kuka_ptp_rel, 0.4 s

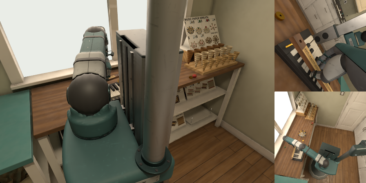R joints 101 72 41 110 151, -43 -533 95, 32 10 -94, -20 98 4, 17, tips 18 31 124, 22 64 125, 4 62 124. Torso joints 648. Base. Camera 57 393 574, -28 -80 -54, -94 33 0

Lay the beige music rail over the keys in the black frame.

PTP_REL {A1 0.46, A2 1.91, A3 -2.60, A4 1.28, A5 0.41}
GRIP(2.6)
SET_middle({middle_x -0.1, middle_y -1.2, middle_z -0.7})
SET_base({forward 0.2, left 0.0, turn_left 0.06})
